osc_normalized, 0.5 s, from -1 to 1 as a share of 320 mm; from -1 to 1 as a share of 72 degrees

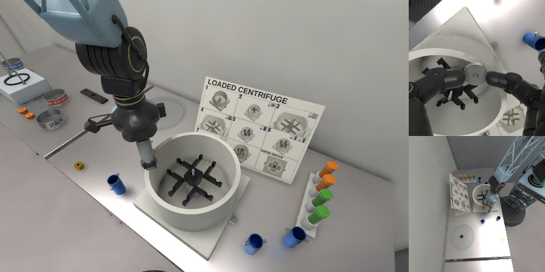R 450 -188 225, 1 0 -100, 98 17 1, 27, tips 0 -28 158, 30 97 176, 0 22 161, -30 95 176. Camera 111 -277 640, 66 -13 -74, -18 -98 1

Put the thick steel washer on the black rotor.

[-0.107, -0.310, -0.010, 0.000, 0.000, 0.000, 0.84, 0.000, 0.000, 0.000, 0.000, 0.000, 0.000, 0.000, 0.000, 0.000, 0.000, 0.000, 0.000]
